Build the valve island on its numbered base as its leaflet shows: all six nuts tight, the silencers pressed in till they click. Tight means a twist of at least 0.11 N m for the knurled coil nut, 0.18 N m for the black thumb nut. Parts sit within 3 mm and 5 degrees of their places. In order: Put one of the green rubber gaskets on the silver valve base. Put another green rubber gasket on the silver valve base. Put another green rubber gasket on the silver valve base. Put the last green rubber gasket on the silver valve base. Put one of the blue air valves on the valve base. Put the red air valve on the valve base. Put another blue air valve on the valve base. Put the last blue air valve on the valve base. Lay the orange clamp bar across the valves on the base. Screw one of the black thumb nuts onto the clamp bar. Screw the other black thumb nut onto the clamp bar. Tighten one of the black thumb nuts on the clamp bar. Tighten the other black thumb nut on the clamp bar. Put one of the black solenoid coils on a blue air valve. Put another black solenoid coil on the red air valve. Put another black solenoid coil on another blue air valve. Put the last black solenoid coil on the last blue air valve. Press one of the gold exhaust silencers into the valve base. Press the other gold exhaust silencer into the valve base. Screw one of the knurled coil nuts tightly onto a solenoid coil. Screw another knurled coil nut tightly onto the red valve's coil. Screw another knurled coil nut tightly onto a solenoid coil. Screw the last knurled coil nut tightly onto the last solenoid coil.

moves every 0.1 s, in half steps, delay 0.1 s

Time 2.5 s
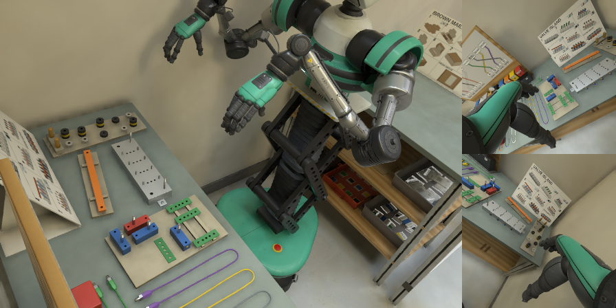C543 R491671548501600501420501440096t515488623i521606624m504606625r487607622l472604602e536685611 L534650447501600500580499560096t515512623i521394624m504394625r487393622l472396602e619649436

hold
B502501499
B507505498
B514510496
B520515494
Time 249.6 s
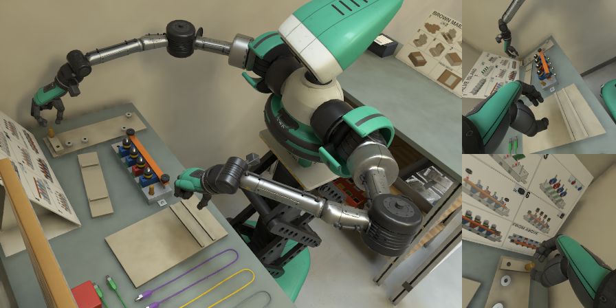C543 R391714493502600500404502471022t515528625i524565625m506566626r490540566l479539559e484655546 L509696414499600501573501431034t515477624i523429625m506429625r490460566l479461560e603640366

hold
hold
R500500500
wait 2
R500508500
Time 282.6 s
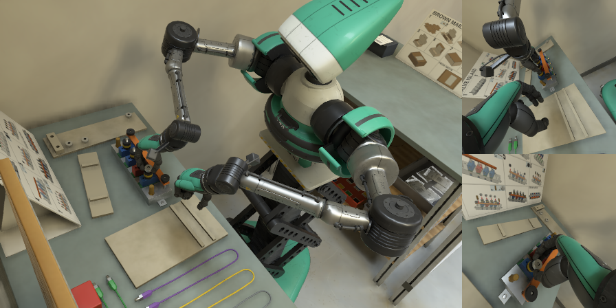C543 R475712453500600500417501556019t510530623i525562625m508567626r490541556l478541551e485644521 L509696414499600501573501431034t515477624i523429625m506429625r490460566l479461560e603640366

R501500501500474500500t503496500i499506500m499503499r500498503e499484520
R501500501500446500500t504497501i499506501m499500500r500499506l501498505
R500500500500420500500i500502501m499499500l501499504
R501500501500406500500r500500503
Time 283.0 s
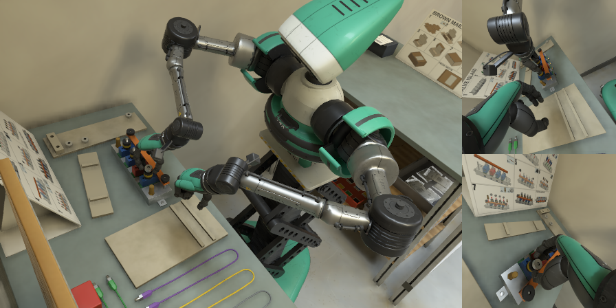C543 R475712453501600500406501534027t513526624i524568625m507569626r490540561l479539554e485641528 L509696414499600501573501431034t515477624i523429625m506429625r490460566l479461560e603640366

R500498503500398500500t501500500i500499500r500500502l500500502
R500498503500398500500r500500502e505502598
R500500503499398501500r500500502l500500502
R501500501499400501500r500500502e515504586
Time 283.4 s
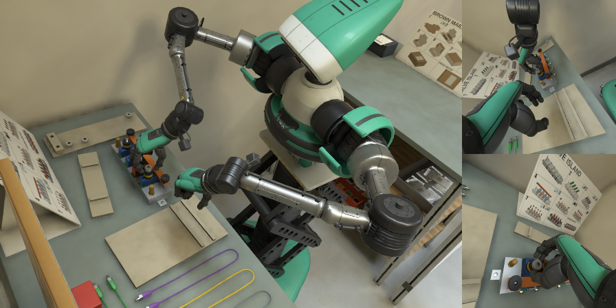C543 R475712454502600501406502465027t514526624i524568626m506568626r490540564l478539557e486642547 L509696414499600501573501431034t515477624i523429625m506429625r490460566l479461560e603641366

R500498500499410501500r500500502l500500502
R500496500499426501500
R500502503499456499500
R497498500497482500500
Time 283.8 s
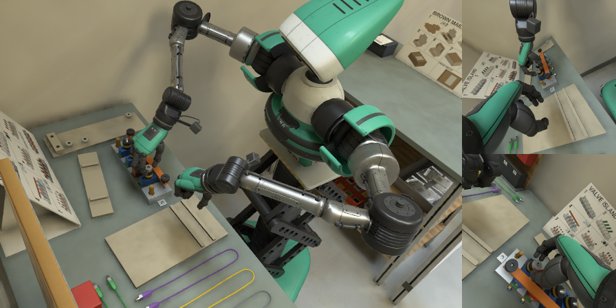C543 R476712454501600501443501418027t514526624i524568626m506568626r490540566l478539559e488642557 L509696415499600501573501431034t515477624i523429625m506429625r490460566l479461560e603640366

hold
R501500499500500500500
hold
hold
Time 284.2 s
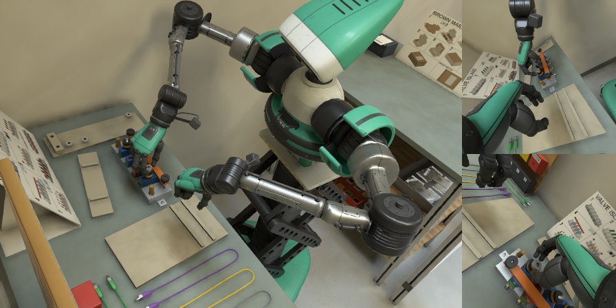C543 R475712454501600501444501417027t514526624i524568626m506568626r490540566l478539559e488643557 L509696414499600501573501431034t515477624i523429625m506429625r490460566l479461560e603640366

R499498501500506500500t501502500i500497500m500496500
R499500501500512500500t501504500i500494500m500494500
R499500501500520500500m500494500
R500500500500526500500t500504501i500494500m500494500
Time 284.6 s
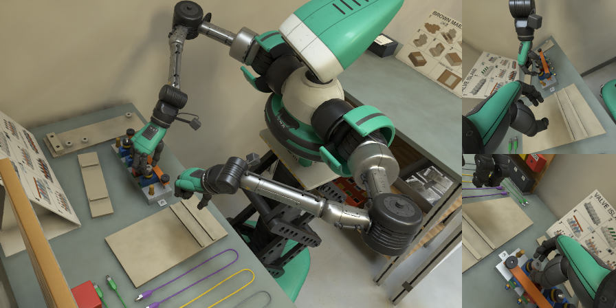C543 R475712454501600501440501420020t515529624i524564626m506564626r490540566l478539559e488643556 L509696414499600501573501431034t515477624i523429625m506429625r490460566l479461560e603640366

R500500500500542500500t500499500i500497500m500497499
R501500499499558499500t501511497i499494498m500495497r500500499l501500499e491490460
R501500499499570499500t503522492i498490496m499490495r500500497l501500497
R501498499500574500500t504530487i497487494m499485492
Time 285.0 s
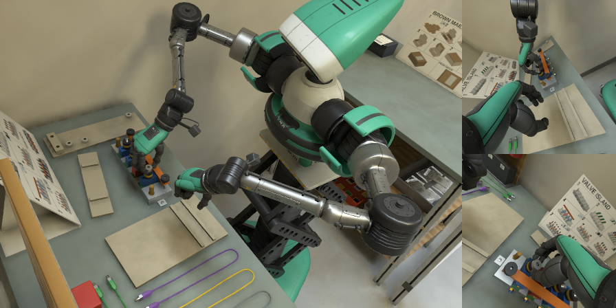C543 R475713454502600500414501449015t514531624i524560625m507562625r490540565l479539558e486642549 L509696414499600501573501431034t515477624i523429625m506429625r490460566l479461560e603640366

R500498500500576500500t505528488m499485493r500500497
R499498501500576500500t506529488i498487495m499483492r500500497l501501498e494494430
R499498501500574500500i498488496m498481492l501501498
R499498501501570499500t510528489r500500497l500501498
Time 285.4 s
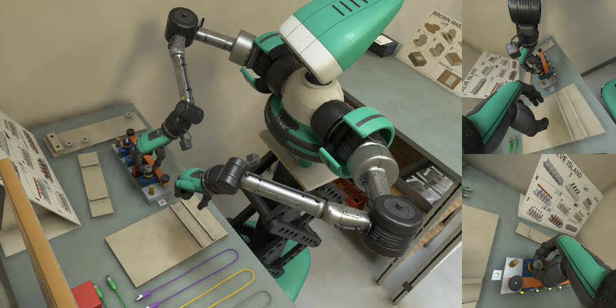C543 R475713453501600499400501493013t510533623i524557624m507563625r490540562l479540555e484641536 L509696414499600501573501431034t515477624i523429625m506429625r490460566l479461560e603640366

R500498503501554499500
R500498503501536499500t514528489i497490496r500501497l500500498
R501498501500518500500t514527489m501484493
Rt515526490i497490496m502486493r500501498l500501498
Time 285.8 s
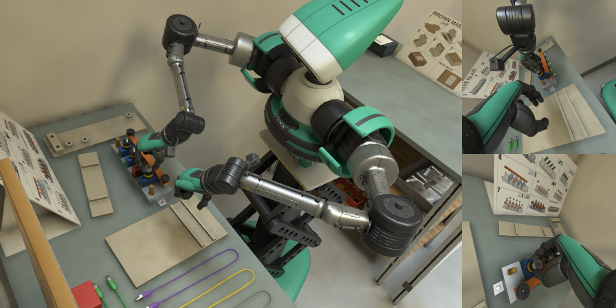C543 R475712453501600500404501527011t508533623i524558625m504561625r490541558l479540553e484643528 L509696414499600501573501431034t515477624i523429625m506429625r490460566l479461560e603640366

Rt515524490
Rt516524491i497490496m501486493r499501499
Rt512518494i498492497m499489495r500501499
Rt503506499i499497499m499496499r500501500
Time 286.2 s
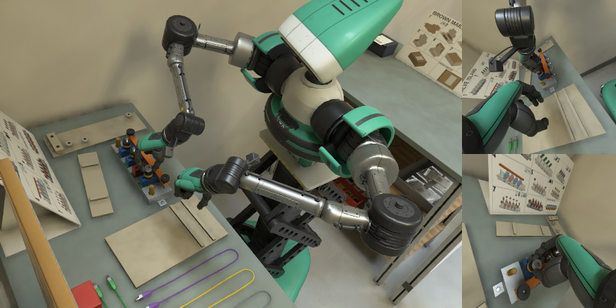C543 R475712454501600499404501527013t509532623i525559625m505562626r490542557l478541552e484643529 L509696414499600501573501431034t515477624i523429625m506429625r490460566l479461560e603640366

Rt499500500i500499500m499500500r500499501
R500496500t499499500i500501500m500501500
Rt501498500i500502500m500502500
Rt501498500i499502500m500502500
Rt502495500i500506500m500505499r500500501l500499501
